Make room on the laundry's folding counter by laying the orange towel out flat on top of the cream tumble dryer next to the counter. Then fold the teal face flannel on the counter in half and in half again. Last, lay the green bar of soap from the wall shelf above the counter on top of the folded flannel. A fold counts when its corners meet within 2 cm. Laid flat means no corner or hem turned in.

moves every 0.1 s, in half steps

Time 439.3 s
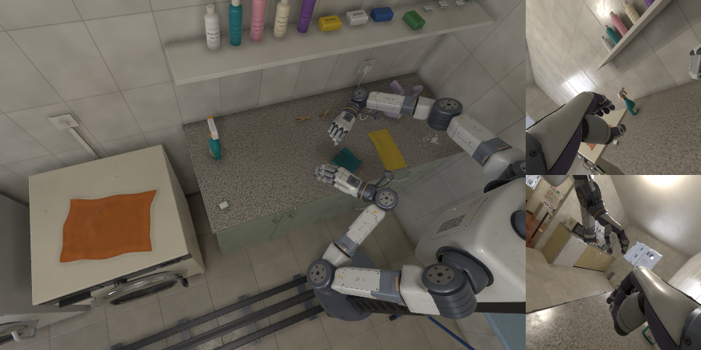C564 R604746405469581450457442431000t521544580i517548625m506543575r490540566l478539560e693695414 L584727356453583530570556456039t525462625i521407625m504407626r488406622l472405607e579734269

B500500550
B500500536
B500500521
hold
hold
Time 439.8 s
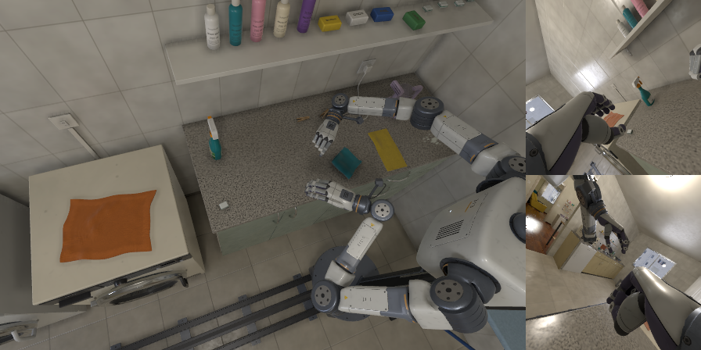C564 R590746395475581447465442426000t521544580i517548625m506543575r490540566l478539560e678695414 L577727343450583524575556464039t525462625i521407625m504407626r488406622l472405607e581734256

hold
hold
hold
hold
Rt500500505i499506502m500500502
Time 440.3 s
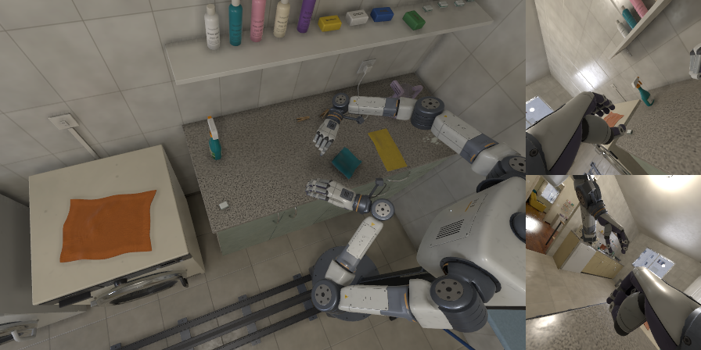C564 R590746395475581447465442427000t521544580i517548625m506543575r490540566l478539560e679695414 L577727344450583524575556464039t525462625i521407625m504407626r488406622l472405607e581734257

Rt499495523i499521504m500500515r500498509l500499503
Rt496474541i500543503m498517538r499507534l501498520
Rt495452538i503550499m498549547r498532552l498519544
Rt495449521i504537497m498560534r498560545l493553544
Ri504517497r499555523l492564523
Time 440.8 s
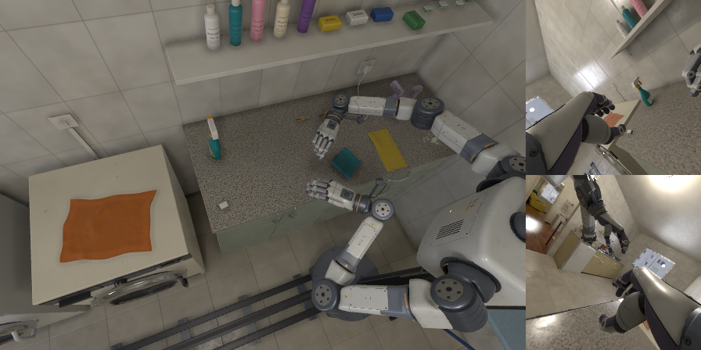C564 R591746395475581447465442427072t516504625i519598627m504583624r488567619l475554604e679695414 L577727344450583524575556464039t525462625i521407625m504407626r488406622l472405607e581734257

Ri502508498m500522501l497544502
Rt500495499m500508500r500514498l501519494
Rr500509499l501509496
hold
R502498502t500506501i500497500m500497499r500497500l500499501
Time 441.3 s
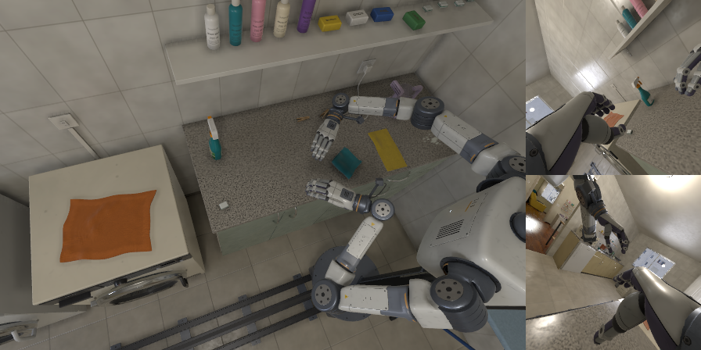C564 R591746395475581447465442427096t515488623i521604625m504606626r488605622l472602603e679695414 L577727344450583524575556464039t525462625i521407625m504407626r488406622l472405607e581734257

R513484512504504501500t500511501i500488500m500488499r500489500l500490505
R529464526510508503500t500515501
R547442544516512504500t500512500m500488500r500490499l500491504
R559426556520516505500t500505500i501498499m500494500r500496500l500496502
R565420561522518505500t500503500i501497500m500495500r500496500
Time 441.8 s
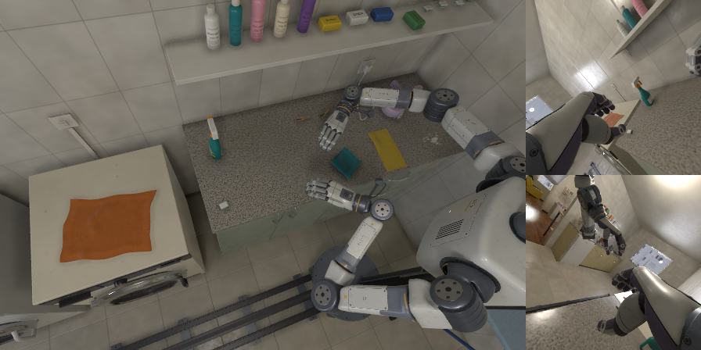C564 R598737403470585457461448424072t515504624i521591625m504591625r488592621l472591609e692688420 L577727344450583524575556464039t525462625i521407625m504407626r488406622l472405607e581734257

R567418561522518505500r500497500
R565416561521518507500
R565416561521518507500
R565418561522518505500
R567418563522518505500
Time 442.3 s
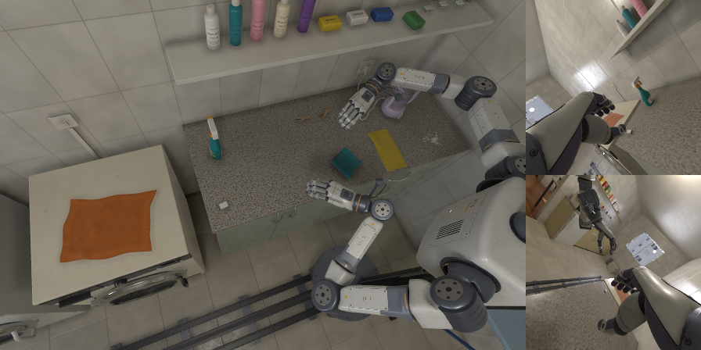C564 R613718418461589478451460423069t515505624i521589625m504589625r488589621l472590609e716675423 L577727344450583524575556464039t525462625i521407625m504407626r488406622l472405607e581734257

R565418563522518505500
R565420563522518505500
R565418563522518505500
R565418563524518505500
R565418561524518505500
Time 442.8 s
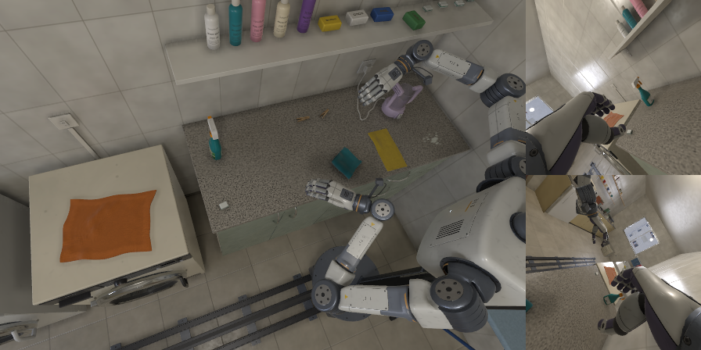C564 R628698434455589501441471424069t515505624i521589625m504589625r488589621l472590609e734668420 L577727344450583524575556464039t525462625i521407625m504407626r488406622l472405607e581734257

R565420561522518505500
R565420563522518505500
R563422562522518505500
R563420562522518505500
R563422562522518505500
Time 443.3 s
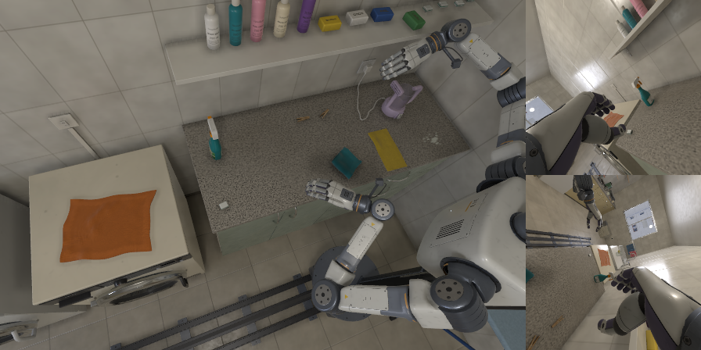C564 R644679450453585524431482430069t515505624i521589625m504589625r488589621l472590609e745665415 L577727344450583524575556464039t525462625i521407625m504407626r488406622l472405607e581734257

R564424565524520505500
R564428567524520505500
R565434573524520505500
R564442579522518505500
R566454585522518505500
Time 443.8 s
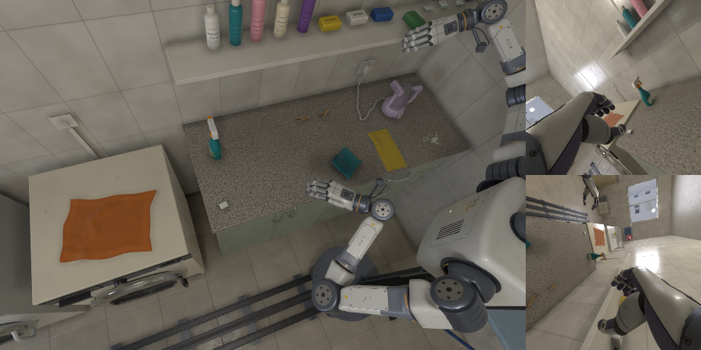C564 R659662467455577546421491439069t515505624i521589625m504589625r488589621l472590609e749663413 L577727344450583524575556464039t525462625i521407625m504407626r488406622l472405607e581734257

R565462591524518505500e505490495
R564472595524518505500
R566480599522518505500
R562492599520518505500
R560498600520516505500
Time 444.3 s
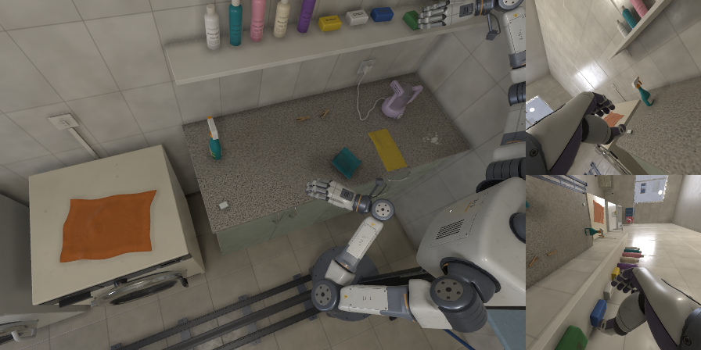C564 R675655490460565565414497450069t515505624i521589625m504589625r488589621l472590609e749662413 L577727344450583524575556464039t525462625i521407625m504407626r488406622l472405607e581734257

R551504589518514504500
R539504570514512502500
R521502539510508501500
R508500515
hold
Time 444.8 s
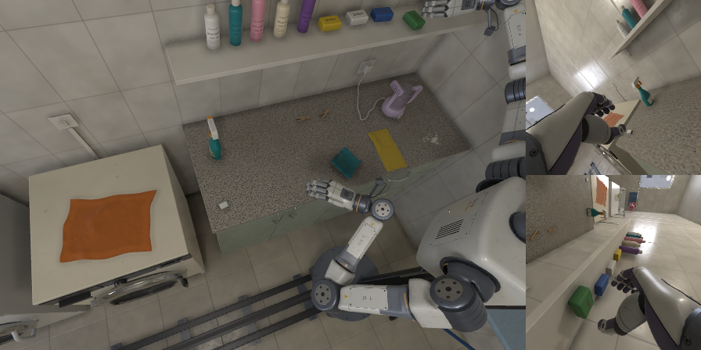C564 R683655505464557574410500457069t515505624i521589625m504589625r488589621l472590609e746661415 L577727344450583524575556464039t525462625i521407625m504407626r488406622l472405607e581734257

hold
hold
R496520512
R495538524
R492556533
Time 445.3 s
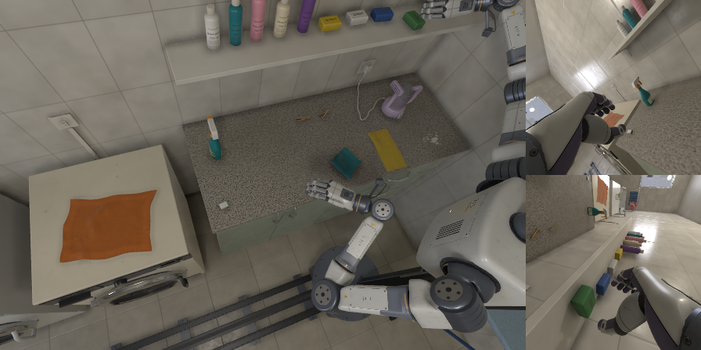C564 R683658507464557574410500457069t515505624i521589625m504589625r488589621l472590609e745661415 L577727344450583524575556464039t525462625i521407625m504407626r488406622l472405607e581734257

R489560535500498500500
R490558533
R490550527
R491540521
R492532517
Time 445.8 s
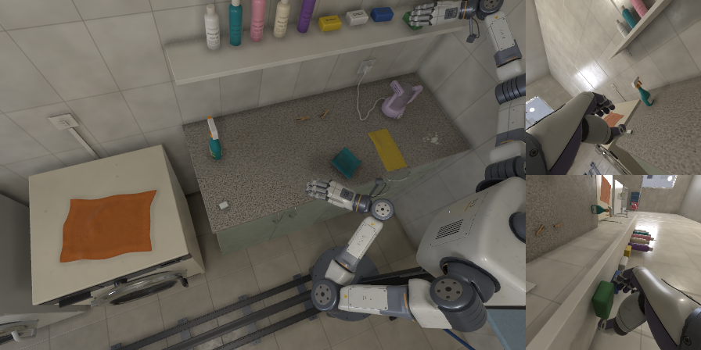C564 R681671514464557574410500456069t515505624i521589625m504589625r488589621l472590609e740663417 L577727344450583524575556464039t525462625i521407625m504407626r488406622l472405607e581734257

R495520509
hold
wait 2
R500498500
hold
Rt500511500i500487500m500488500r500488500l500489500
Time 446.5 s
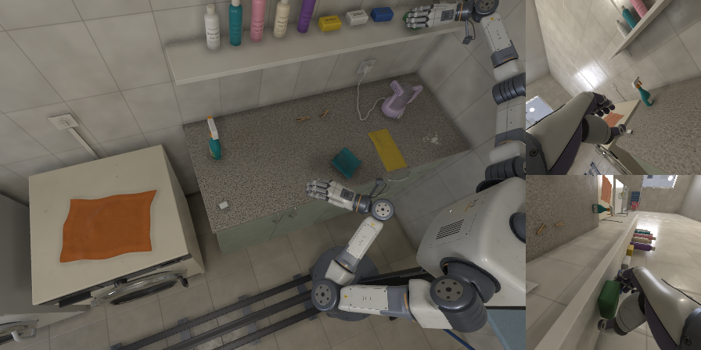C564 R680673515464557574410500456069t515505624i521589625m504589625r488589621l472590609e739664418 L577727344450583524575556464039t525462625i521407625m504407626r488406622l472405607e581734257

hold
Rt500511500i500488500m500488500r500488500l500490500
Rt500510500i500501500m500495500l500498499
Rt500498500i499500500m501500500r500495500l500496500
Rt500505499i499496500m500499500
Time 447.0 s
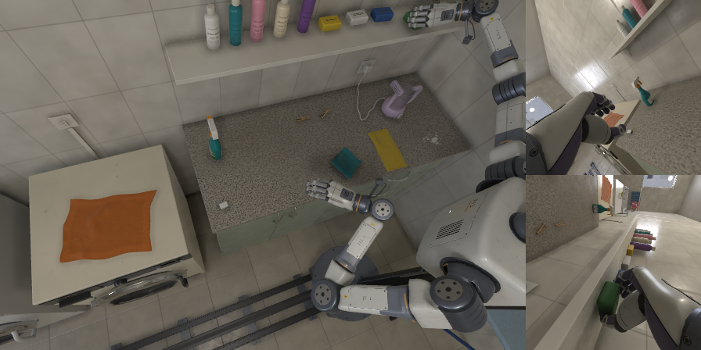C564 R680673515464557574410500456048t515516625i521579625m504578625r488575622l472577609e739664418 L577727344450583524575556464039t525462625i521407625m504407626r488406622l472405607e581734257

Rt501512498i499490499m500496499
Rt501519496i500489498m500494498
hold
Rt501520496i500487498m500492499r500497500l500497500
hold
hold
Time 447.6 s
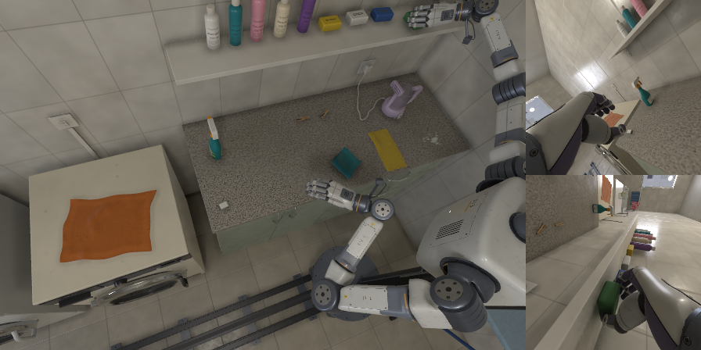C564 R680673515464557574410500456045t516517624i521577625m504577625r488571622l472573609e739664418 L577727344450583524575556464039t525462625i521407625m504407626r488406622l472405607e581734257

hold
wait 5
Re498508502
Re493518505
hold
Re491522505
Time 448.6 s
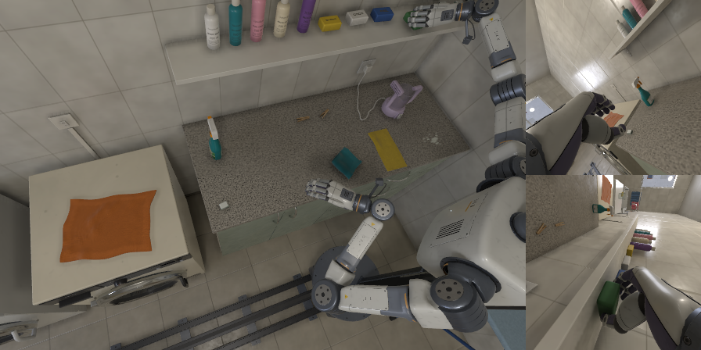C564 R680673515464557574410500456045t516517624i521577625m503577626r488570622l472572609e738666418 L577727344450583524575556464039t525462625i521407625m504407626r488406622l472405607e581734257

R500498500e489522505
Re487524506
Re489520505
Re487520504 Le500500502
Re483520504 Le500496500
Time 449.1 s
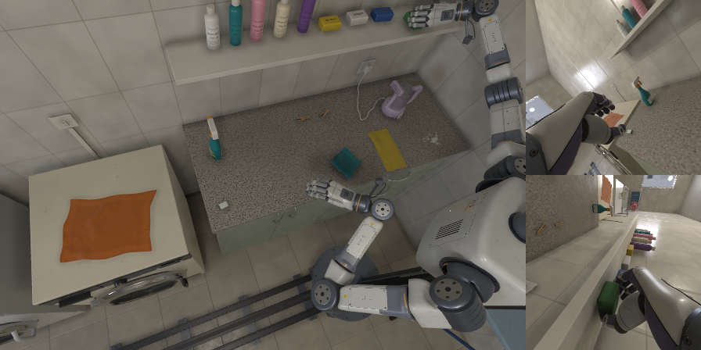C564 R680673515464557574410500456045t516517624i521577625m503577626r488570622l472572609e735670419 L577727344450583524575556464039t525462625i521407625m504407626r488406622l472405607e581734257

Re479522505
Re479520505
Re477520505
Re477520503
Re475518505
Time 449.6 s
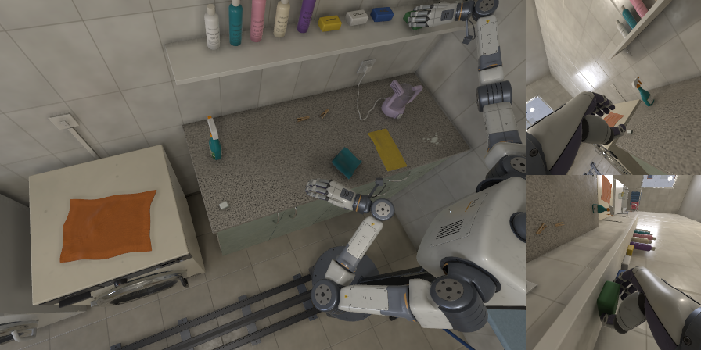C564 R680673515464557574410500456045t516517624i521577625m503577626r488570622l472572609e730675421 L577727344450583524575556464039t525462625i521407625m504407626r488406622l472405607e581734257

Re473518505
Re471516504
R500490498e473508505
R501468496e479488505
R503444490e487470506
